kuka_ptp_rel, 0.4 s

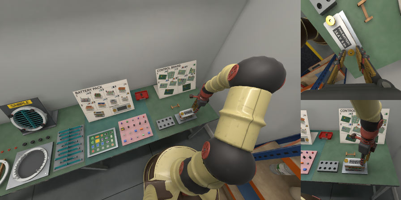R joints 25 10 38 99 0 33 77, 479 -212 118, 0 0 -100, 98 -22 0, 36. Torso joints 252. Base. Camera 48 185 932, 55 -3 -83, -5 -100 0

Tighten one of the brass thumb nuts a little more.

GRIP(0.0)
